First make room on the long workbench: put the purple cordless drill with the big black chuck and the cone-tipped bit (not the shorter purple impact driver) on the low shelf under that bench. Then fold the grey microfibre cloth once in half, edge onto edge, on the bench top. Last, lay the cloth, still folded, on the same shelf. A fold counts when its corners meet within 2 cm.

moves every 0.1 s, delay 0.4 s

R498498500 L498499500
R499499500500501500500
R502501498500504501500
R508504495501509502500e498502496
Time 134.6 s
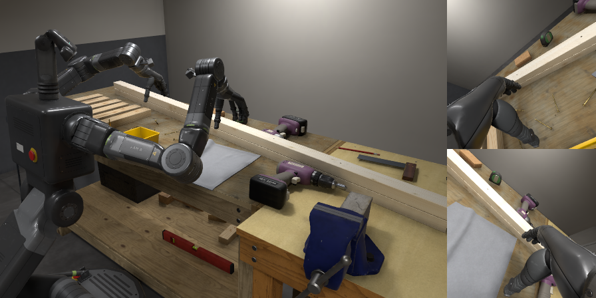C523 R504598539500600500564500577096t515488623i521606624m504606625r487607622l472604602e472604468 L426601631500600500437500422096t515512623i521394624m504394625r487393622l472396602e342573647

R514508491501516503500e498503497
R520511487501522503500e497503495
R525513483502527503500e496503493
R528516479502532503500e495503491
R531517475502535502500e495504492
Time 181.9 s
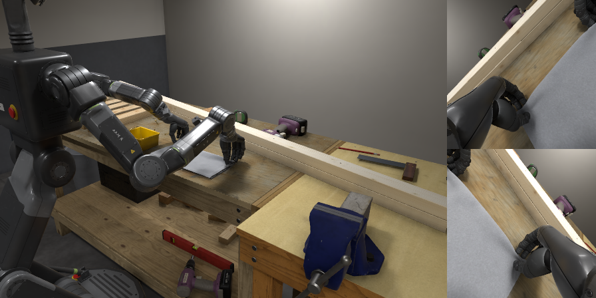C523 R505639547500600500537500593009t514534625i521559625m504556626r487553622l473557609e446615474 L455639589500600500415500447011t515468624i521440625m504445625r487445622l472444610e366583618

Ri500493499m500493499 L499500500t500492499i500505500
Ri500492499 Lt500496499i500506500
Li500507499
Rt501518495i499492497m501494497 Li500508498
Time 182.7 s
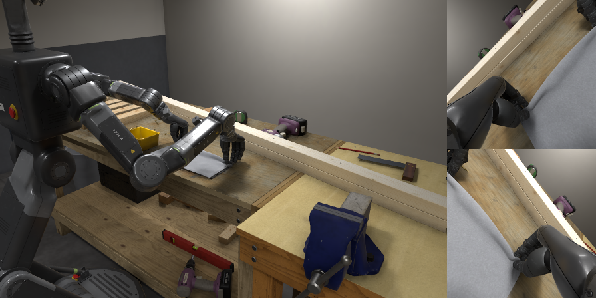C523 R505639547500600500537500593002t515533626i522550625m504550627r487547621l472549609e446615474 L455639589500600500415500447002t515466625i521448626m503450626r487453622l472451610e366583618

R498491499t503538482 L498490499
R496481497 L497481498t505465483
R496475496 L496476497
R496476496i496481491 L495476496
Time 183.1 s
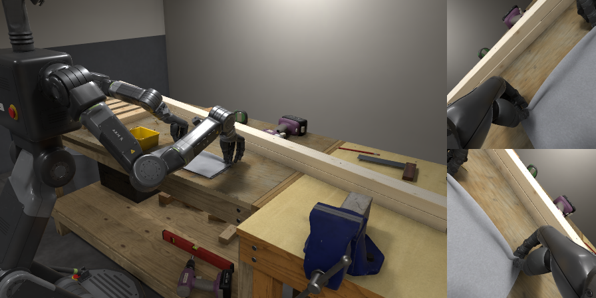C523 R505639547500600500537500593000t516536625i523551626m509550627r487547621l472549609e446615474 L455639589500600500415500447000t514463625i520448626m501451626r487453622l472451610e366583618

R497484497 L497484498
R498493499 L498493499
hold
L499499500
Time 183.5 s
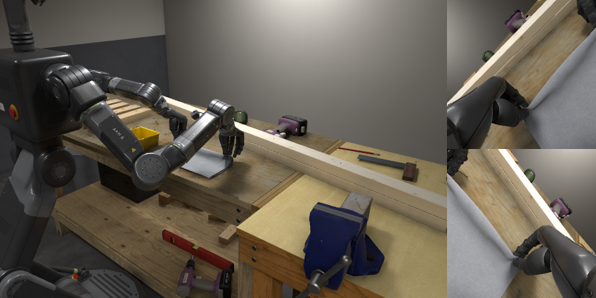C523 R504631546500600500537500593000t516536625i523551626m509551627r487547621l472549609e448612472 L454631588500600500415500447000t515462625i520447626m502450626r487453622l472451610e366580620

hold
hold
hold
hold
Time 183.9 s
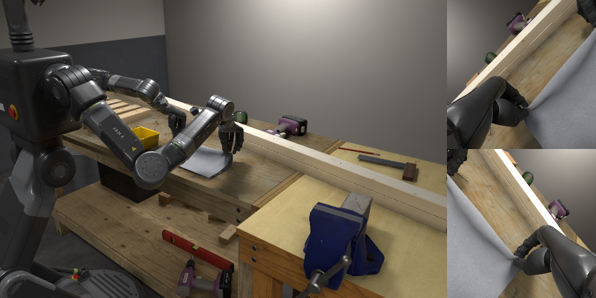C523 R504629546500600500537500593000t516536625i522551626m509551627r487547621l472549609e448612472 L454629588500600500415500447000t515462625i520447626m502450626r487453622l472451610e366579620

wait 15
R496490498500496500500 L496491497500504499500
R494481495501491500500 L494482494500509499500
R493472493502486499500 L492473491501514498500e495484511
R491469491503483499500e508489497 L490468489501516497500
R489465488504481499500 L487464487501517497500
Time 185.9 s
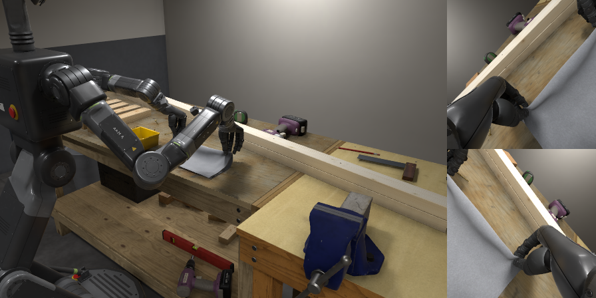C523 R504629545499600500535500594000t516536625i522551626m509551627r487547621l472549609e449611472 L454628587501600500414501448000t515462625i520447626m502450626r487453622l472451610e366579620

R485463486504481500500 L484463485501518497500
R480460483504481500500 L479461482501518496500
R475459480503482501500e506482485 L474459481500518496500
R468464481501485503500e505478478 L467465481496516497500
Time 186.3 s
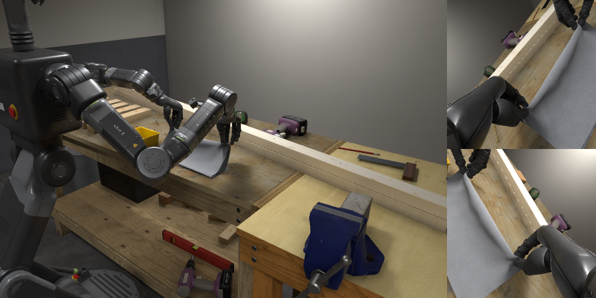C523 R501616542501600504512496599000t516536625i522552626m509551627r487547621l472549609e452606470 L450616583504600501405504468000t515462625i520447626m502451626r487453622l472451610e363573626

R462472484498488505500e502476474 L462473483492515498500
R456481488495490507500e500476474 L455482487489514499500
R451487491493491508500e499478478 L450488491487513500500
R448495493492492509500e496489484 L447496493486513500500
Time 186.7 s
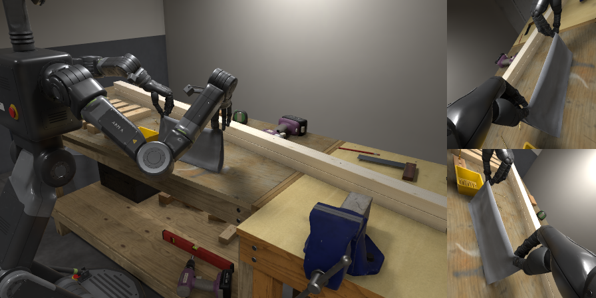C523 R491601535498600508487491599000t517537625i522552626m509551627r487547621l472549609e454599464 L440600575510599498401510493000t515461625i520447626m502451626r487453622l472451610e357567633

R447502494492493509500e494492485 L446502494487513500500
R447511495493493509500e490500486 L447512497489513501500
R449519496493493508500 L450520499491512501500
R453527498494494507500 L455528501493510500500
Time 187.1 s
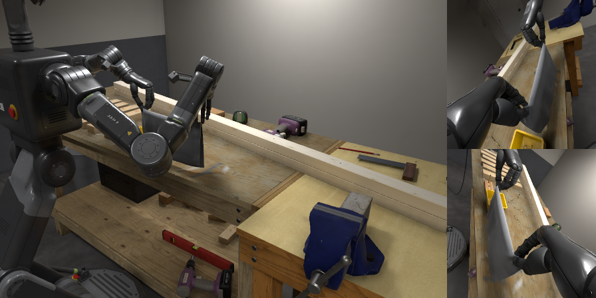C523 R471595531488599499475498597000t517537625i522552626m508550627r487547621l472549609e454591455 L421595570510598480401512511000t516461625i520446626m502451626r487453622l472451610e342571641

R456533499495495506500 L459534503495509500500
R459537500496495505500 L463537505496509500500
R460540500497495504500 L465539506497508499500e450512496
R462541501498496503500 L466541506499506499500
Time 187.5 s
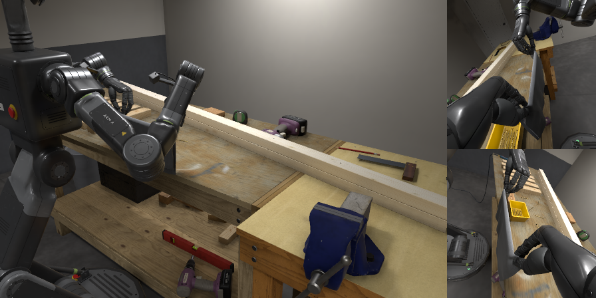C523 R450603529478597488465503594000t518537625i522552626m508550627r487547621l472549609e449594451 L400602569505594466404515526000t516461624i520446626m502451626r487453622l472451610e320580646

R463543501499497503500 L467543506500505498500
R464543500500497502500 L468543505501505498500
R464543500500498501500 L468543504502504498500
R465544500501499500500 L468544503504502498500
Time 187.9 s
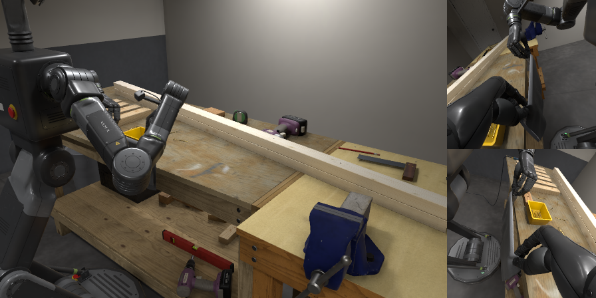C523 R433619528473595483459505591000t518537625i522552626m508550627r487547621l472549609e440603449 L385619571503593462408517535000t516460624i520446626m502451626r487453622l472451610e299586644

R466545501 L467545503505501498500
R468545502502501498500e461514493 L468545502506500498500
R470546504502502497500e460513495 L468546502507498498500
R473547506502503497500e462512497 L470547503507496499500
